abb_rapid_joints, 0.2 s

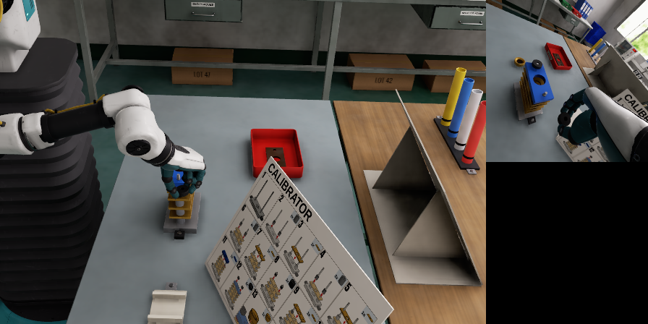R joints 13 60 94 82 -73 -35, 457 -465 976, 0 0 -100, 79 61 0, 20, tips 15 29 124, 24 64 125, 7 64 125, -10 43 56, -22 41 51. Torso joints 400. Base. Camera 498 -1347 1683, 8 81 -58, 100 -8 3
MoveAbsJ [12.6,60.3,93.5,81.6,-73.0,-35.1], vmax, fine, tool0;
g_MoveTo 19.7;
Set_thumb [15.5,29.3,124.5];
Set_index [24.4,64.3,125.3];
Set_middle [6.6,63.8,125.0];
Set_ring [-10.4,43.3,55.6];
Set_little [-21.8,41.4,50.8];
Set_torso [400.2];
Set_base [0.0,0.0,0.0];

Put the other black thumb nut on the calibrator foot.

MoveAbsJ [17.7,58.2,91.8,84.0,-81.0,-42.9], vmax, fine, tool0;
g_MoveTo 5.0;
Set_thumb [16.7,45.8,119.1];
Set_index [22.3,55.9,123.4];
Set_middle [6.2,56.0,121.9];
Set_ring [-10.7,43.7,55.4];
Set_little [-21.4,41.4,50.8];
